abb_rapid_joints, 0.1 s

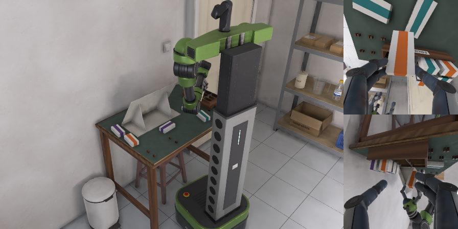R joints 60 10 90 -102 95 -20, 431 -435 967, 27 84 -47, -96 19 -22, 57, tips 0 -38 146, 12 37 147, -12 37 147. L joints -54 17 105 -30 -93 -116, 423 -193 986, 3 -26 -97, 97 23 -4, 49, tips 0 33 145, 12 -33 146, -12 -33 147. Torso joints 657. Base. Camera -1218 1221 2168, 68 -48 -55, -57 -82 0
T_ROB_R: MoveAbsJ [60.2,10.1,89.7,-102.0,94.8,-19.7], vmax, fine, tool0;
T_ROB_R: g_MoveTo 57.1;
T_ROB_R: Set_thumb [0.0,-37.5,145.7];
T_ROB_R: Set_index [11.5,36.8,146.6];
T_ROB_R: Set_middle [-11.5,36.7,146.7];
T_ROB_L: MoveAbsJ [-54.2,17.4,105.3,-29.7,-93.4,-116.3], vmax, fine, tool0;
T_ROB_L: g_MoveTo 48.7;
T_ROB_L: Set_thumb [0.0,32.7,144.7];
T_ROB_L: Set_index [11.5,-33.1,146.4];
T_ROB_L: Set_middle [-11.5,-33.0,146.6];
Set_torso [656.9];
Set_base [0.0,0.0,0.0];

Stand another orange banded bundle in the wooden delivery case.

T_ROB_R: g_MoveTo 56.9;
T_ROB_R: Set_thumb [0.0,-37.4,145.8];
T_ROB_R: Set_index [11.5,37.1,146.6];
T_ROB_R: Set_middle [-11.5,37.1,146.7];
T_ROB_L: MoveAbsJ [-53.4,18.5,102.1,-23.9,-77.2,-108.0], vmax, fine, tool0;
T_ROB_L: g_MoveTo 33.9;
T_ROB_L: Set_thumb [0.0,5.0,135.8];
T_ROB_L: Set_index [11.5,-11.0,140.9];
T_ROB_L: Set_middle [-11.5,-9.1,140.6];
Set_base [0.0,-0.1,0.0];
